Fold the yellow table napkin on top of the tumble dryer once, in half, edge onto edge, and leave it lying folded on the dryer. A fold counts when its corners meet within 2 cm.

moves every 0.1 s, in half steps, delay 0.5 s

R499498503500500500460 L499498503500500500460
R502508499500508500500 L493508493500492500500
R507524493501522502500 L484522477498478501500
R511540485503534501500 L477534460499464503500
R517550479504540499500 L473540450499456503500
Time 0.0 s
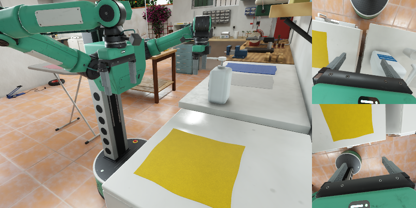C525 R468550389500600500447500415110e376497403 L551561475500600500553500585110e565518567

R519556475504546499500 L466544441499452503500
R522558472504552502500 L463546436499446503500
R526562470504556502500 L460548428498442504500
R528564466503560501500 L458550425498438504500
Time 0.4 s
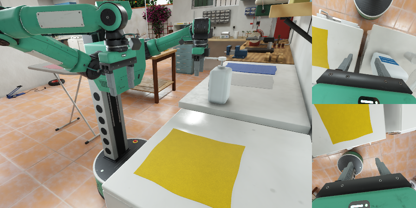C525 R469553388499600501439500421070e377497403 L549564472500600500543500590070e565518565

R528566464504560499500 L456548419498436504500e463516421
R530566462504560499500 L454546415497436502500
R530566462506562501500 L455546417497436502500
R532566461506562501500 L456548419498436504500
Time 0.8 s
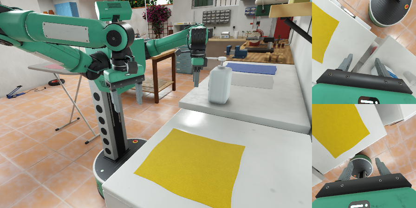C525 R474565382499600504415502447070e383497401 L542574458498600499508501600070e562521553

R530564462503558501500 L458546422498438504500
R528562466503556501500 L459546426499440503500
R522558472504552499500 L462546434498444501500
R519556478504548499500 L468546442497450502500
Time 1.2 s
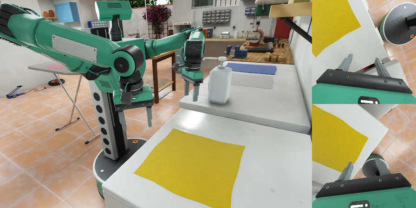C525 R480580373501600508401502489070e393497398 L533584440496600497462502593070e554525536

R513552484503534501500 L477548455497464502500
R509546492500516500500 L486548473
R504530499 L492536488
R501512502 L496516498
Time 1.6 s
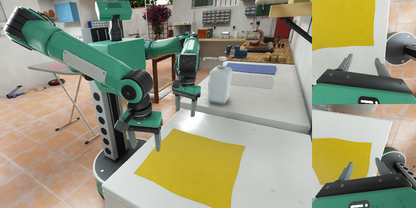C525 R486594365504599510405501531070e405500395 L524595424495600495426500567070e544531521

hold
hold
L499496503500498500500
hold
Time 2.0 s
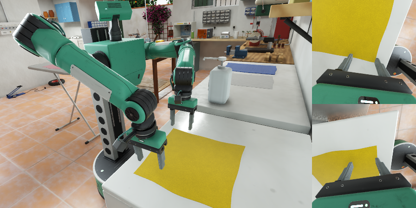C525 R489606361506599511413500550070e412505393 L520605415495600493413500550070e535538512

R499496503 L498498504500500500500
R498494504
R499494506
hold
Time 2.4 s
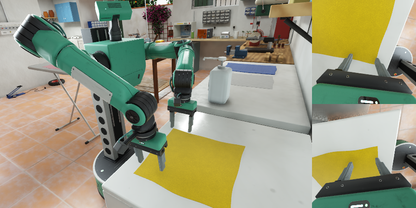C525 R489606361506599511413500550070e412506392 L520606414495600492413500550070e535539511

hold
R497500502 L499500503
R493512500 L501510504
R489528498 L499520506
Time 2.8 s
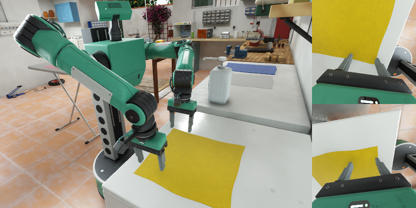C525 R489606361506599511413500550070e412505393 L519606414495600493413500550070e535539511

R490532500 L499526506
R497526502 L499524503
R499518503 L501520504
R499512503 L501514504
R499508503 L501514504
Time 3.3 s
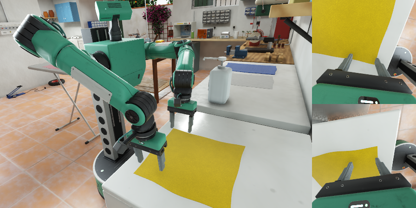C525 R488608361506599511413500550070e412507392 L520608415495600493413500550070e535540511

R499510503 L499516503
hold
hold
R498508504501502502493 L498510504501500502493
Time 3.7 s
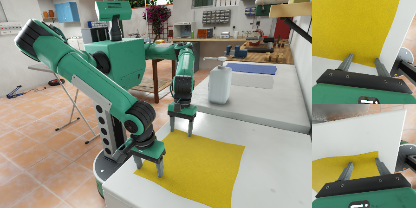C525 R487613361506599511413500550070e413509391 L520612415496600492413500550070e535542511

R498506504501502502490 L498506504500502500490
R495504503501500502490 L496504505500500500490
R493504505503500501490 L496504505501500502490
R492504506501500502490 L496504505501500502490
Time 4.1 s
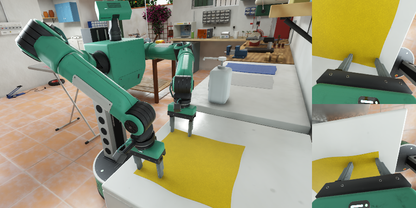C525 R487614361506599510413500550070e414509391 L520612415496600492413501550070e535543511

R492504506501500502490 L496504505500500500490
R493504505501500502490 L495504506500500500490
R493504505501500502490 L495504506500500500490
R493504505500500500490 L496504505500500500490
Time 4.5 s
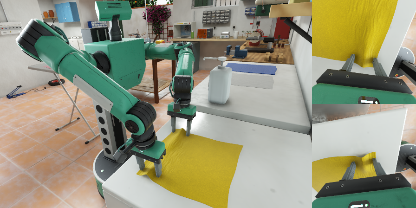C525 R487614361506599510413500550053e414509391 L519612415496600492413501550056e535542511

R493504505500500500490 L498504504501500502490
R493504505501500502490 L498504504501500502490
R495504503501500502490 L496504505500500500490
R495504503501500502493 L496504505500500500492
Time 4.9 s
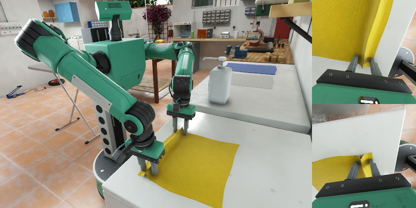C525 R487614361506599510413500550030e413509391 L519612415496600492413501550031e535542511

R493504505500500500494 L496504505500500500494
hold
hold
L497504502
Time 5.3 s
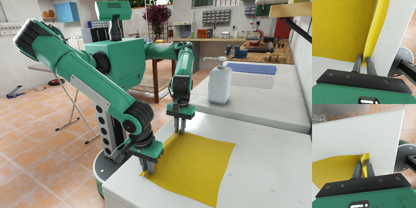C525 R486614362506599510413500550014e412508391 L518612416496600492413500550017e535542511

hold
R497500502501500502497 L497500502501500502497
R492474506 L493472505
R488440508500500500500 L488440508
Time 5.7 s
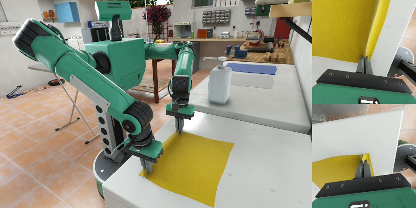C525 R486614362506599510413500550002e411508391 L518612416496600492413501550002e536542511

R480412514499500498505 L481412515498500501505
R472404519 L473406521
R464406525498500501500 L464406525500500500500e495440511
R455410526e444462529 L456410528
R448412531e440466529 L451412531
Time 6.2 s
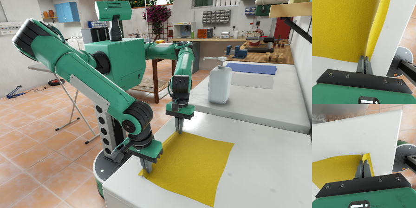C525 R485612362505599511413499550002e410508392 L517611416496600493413500550002e535541511

R448412531e438472530 L449414532
R455414526e447478529 L457414529
R464412522e460478527 L467412523
R479408515e478476525 L480408514
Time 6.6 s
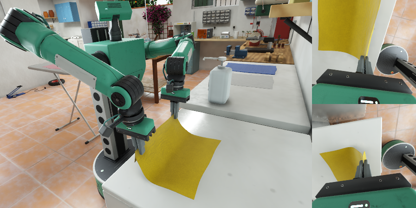C525 R480594365507599510413501550002e399500396 L512592419495600492413500550002e537529514

R495408506e498474521 L495410506
R512420496 L512422496
R527442486499498498500 L528444488499500498500
R540484477495498493500 L540484480495500493500
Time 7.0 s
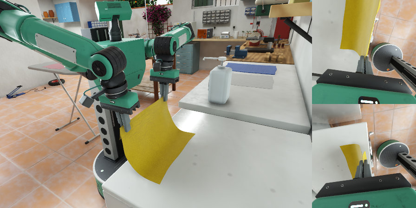C525 R469573371507599510413501550002e383492404 L501572426496600492413500550002e535514519

R545524474492500488500 L546524475493500486500
R546550475490502482500 L546550475489500481500
R545558477487500477500 L543560478487500477500
R543564478484500472500 L542564481485500474500
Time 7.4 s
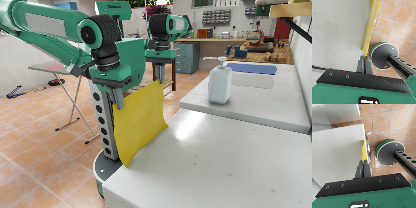C525 R469556372506599510413500550002e384487408 L501555426495600492413500550002e531508519

R545566477482500471500 L544566479484500472500
R548566474487500477500 L551564475487500477500
R554562473491500484500 L553562471493500486500
R554562473495500489500 L554562473494500492500
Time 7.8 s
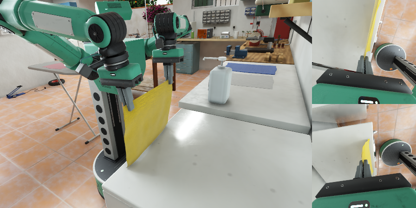C525 R477560367513599506414508550002e388489405 L510559421504599488414509550002e531510518

R546562475 L546562478
R529560485502502503500 L528560488501500504500
R514560495506502513500 L512558496506498513500
R498554504512500521500 L498552504513500523500
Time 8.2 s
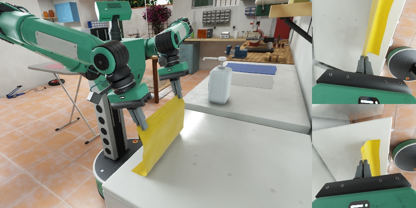C525 R488575360531595496417530547002e390497399 L521574414522595477418530548002e533515517

R488544508515500529500 L487544509518500529500
R482538512517500532500 L480538514519500531500
R479532515516500530500 L480532516518500529500
R484518511511500519500 L485518513511500519500
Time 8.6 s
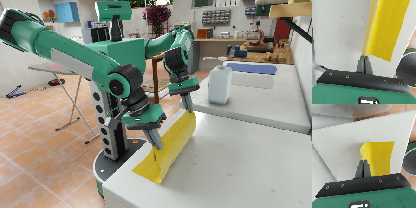C525 R496587356533594495418531547002e399501395 L529586410523594476418532547002e534522514

hold
L498496504
R498496504
hold
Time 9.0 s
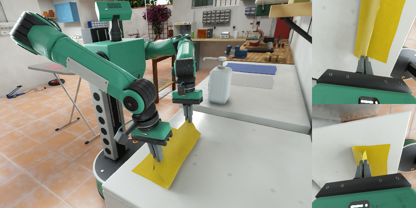C525 R495598356515599505414510550002e411504394 L527596411504599488414510550002e533533511

hold
L501498504
hold
hold
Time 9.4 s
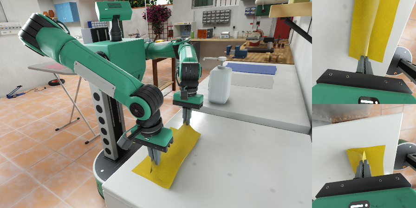C525 R493600358506599510413500550002e415505393 L525599412496600492413500550002e533537510

L501496504
hold
hold
hold
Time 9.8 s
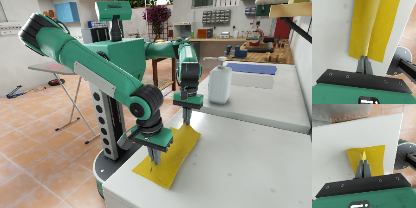C525 R493600358506599510413500550002e415505393 L525599412496600492413500550002e533537510

R491510511 L490510517
R485522520 L479524526
R482530520501500502500 L478532525
R486532512 L486534515501500502500
R493536505501500502500 L493536507502500503500
R502534499501500504500 L501536502
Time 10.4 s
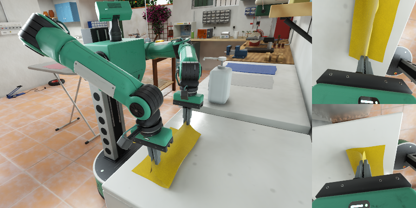C525 R493600358506599510413500550002e415505393 L525599412496600492413500550002e534537511

R506530498 L506530501501500502500
R509524499 L507526500
R504518499500500500500 L506520501
R500512500 L501514502
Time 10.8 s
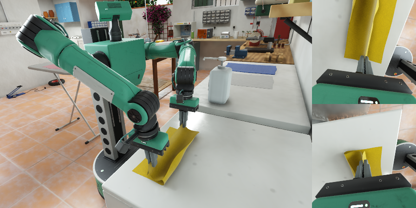C525 R490606361506599511413499550002e414506392 L522605416496600492413500550002e536539512

R498514501 L499512503
hold
hold
R492516506501500502510 L493516507503500501510
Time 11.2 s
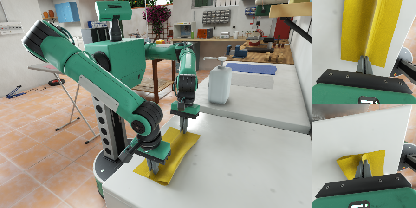C525 R491613360504599512413497550002e418510391 L523612415494600493413498550002e536543511

R484516509501500502521 L486518512501500502521
R479516512 L485520513501500502500
R482516510501500502514 L488520511501500502514
R481516511 L482520512
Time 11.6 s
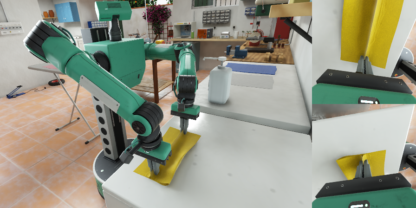C525 R491613360504599511413498550002e419510391 L523612415495600492413499550002e535544511

R482516510502500503513 L485520510504500502513
R479516512 L482520512
R482516510504500502509 L485520510502500503510
R481516511 L484520511
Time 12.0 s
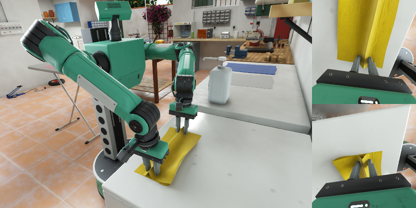C525 R489613362505599511413499550033e417510391 L520612416495600492413499550033e536543512

R486516507503500505504 L488520508503500505504
L490520507
hold
hold
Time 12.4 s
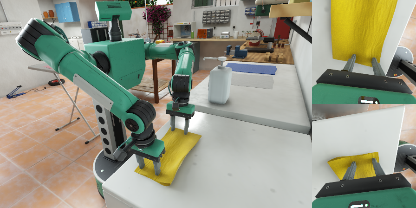C525 R486613363505599510413499550058e414509391 L518612418496600493413500550058e537542512

hold
R490486507 L492490506502500503500
R490456510 L490458510
R492420517501500502500e481458518 L489420515499500503500e505452514
R490396528499500498500 L484398526
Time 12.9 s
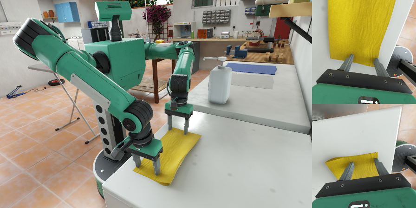C525 R485613364506599510413500549064e411508391 L517612419496600492413500550064e537542513

R486394543 L476398539
R482410551499500498500 L470410545500500500500
R483430553 L468430546499500498500
R484448550 L471448542
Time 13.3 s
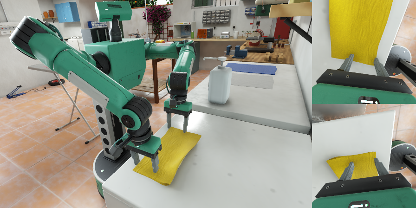C525 R484609364504599512413498550064e409506392 L515607419495600494413499550064e538540513

R489472534498500501500 L480472528
hold
L499500503
hold
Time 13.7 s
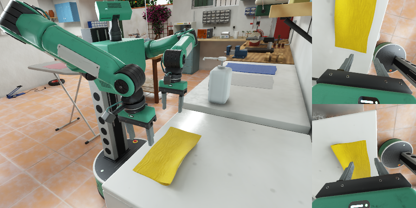C525 R481588373506599511413500550064e400496398 L510587427495600492413500550064e541526519

hold
hold
R499496506 L498496504
L498498504
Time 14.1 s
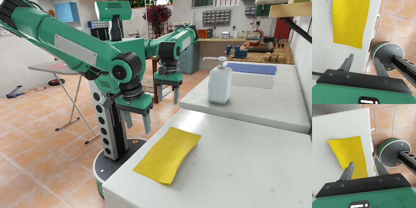C525 R480583378506599510413500550064e395492402 L507582431496600492413500550064e542521523

L498498504
hold
hold
R498498504
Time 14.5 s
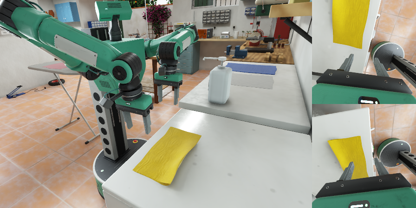C525 R480583378506599510413500550064e395492402 L507582431496600492413500550064e542521523

hold
hold
hold
hold
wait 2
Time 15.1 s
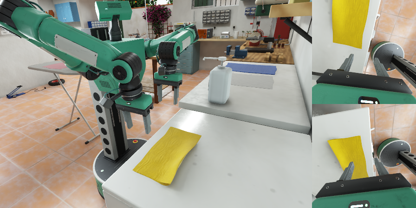C525 R480583378506599510413500550064e395492402 L507582431496600492413500550064e542520523

hold
hold
hold
hold
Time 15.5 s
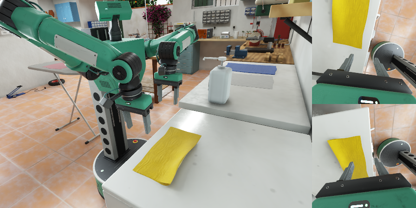C525 R480583378506599510413500550064e395492402 L507582431496600492413500550064e542520523

hold
hold
hold
hold
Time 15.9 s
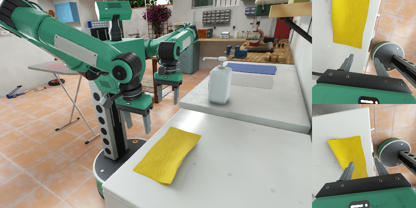C525 R480583378506599510413500550064e395492402 L507582431496600492413500550064e542520523

done
